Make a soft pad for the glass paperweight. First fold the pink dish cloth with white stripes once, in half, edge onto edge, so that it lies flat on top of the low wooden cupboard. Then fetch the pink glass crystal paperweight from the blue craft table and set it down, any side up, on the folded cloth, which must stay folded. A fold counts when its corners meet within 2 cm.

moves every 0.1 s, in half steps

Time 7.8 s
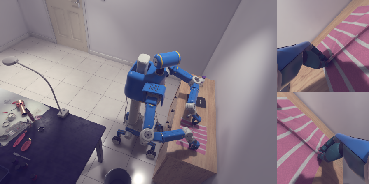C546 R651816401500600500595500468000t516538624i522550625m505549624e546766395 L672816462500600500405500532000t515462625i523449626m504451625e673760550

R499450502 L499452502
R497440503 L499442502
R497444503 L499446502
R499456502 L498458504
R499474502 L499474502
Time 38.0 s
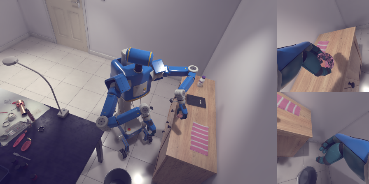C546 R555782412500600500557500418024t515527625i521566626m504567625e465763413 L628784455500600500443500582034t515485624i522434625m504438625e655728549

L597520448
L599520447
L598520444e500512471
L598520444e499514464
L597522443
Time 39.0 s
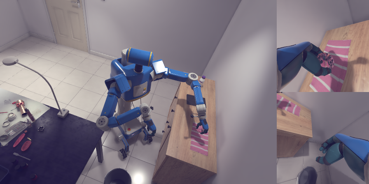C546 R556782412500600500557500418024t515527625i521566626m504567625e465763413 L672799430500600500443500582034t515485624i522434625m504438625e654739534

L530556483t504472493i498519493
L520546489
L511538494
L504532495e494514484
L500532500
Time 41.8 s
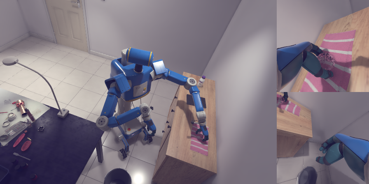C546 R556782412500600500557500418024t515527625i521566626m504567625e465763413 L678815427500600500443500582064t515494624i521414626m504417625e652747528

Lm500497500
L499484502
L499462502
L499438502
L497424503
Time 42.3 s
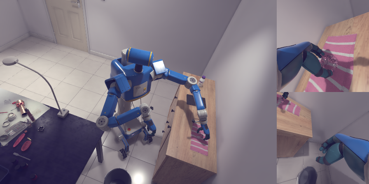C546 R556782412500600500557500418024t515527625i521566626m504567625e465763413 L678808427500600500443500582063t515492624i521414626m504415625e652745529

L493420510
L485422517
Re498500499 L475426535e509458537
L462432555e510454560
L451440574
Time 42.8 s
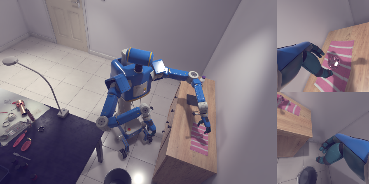C546 R556782411500600500557500418024t515527625i521566626m504567625e465763413 L672790435501600499443501582063t515492624i521414626m504415625e654735537

L444446584
L441450585
L441454585
L447458577
L458468562
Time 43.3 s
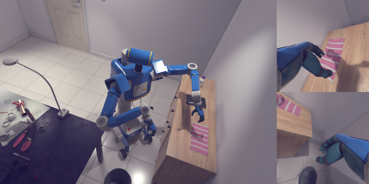C546 R555782412500600500557500418024t515527625i521566626m504567625e465763413 L659779454501600499443501582063t515492624i521414626m504415625e654726557

L470478541
L485490519
hold
hold
hold
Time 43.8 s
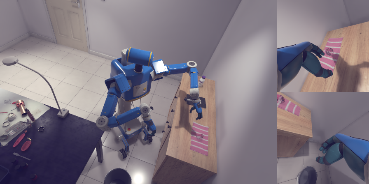C546 R556782411500600500557500418024t515527625i521566626m504567625e465763413 L657778458500600500443500582063t515492624i521414626m504415625e653724562

L499496502
hold
hold
hold
hold
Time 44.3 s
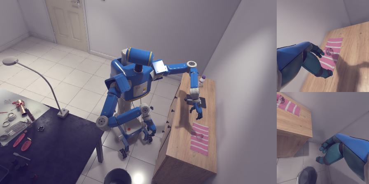C546 R556782412500600500557500418024t515527625i521566626m504567625e465763413 L657778458500600500443500582063t515492624i521414626m504415625e653724562

hold
hold
hold
hold
hold
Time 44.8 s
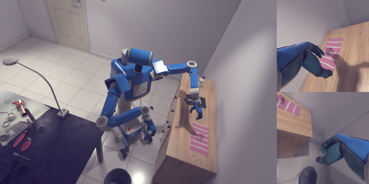C546 R556782412500600500557500418024t515527625i521566626m504567625e465763413 L657778458500600500443500582063t515492624i521414626m504415625e653724562

done
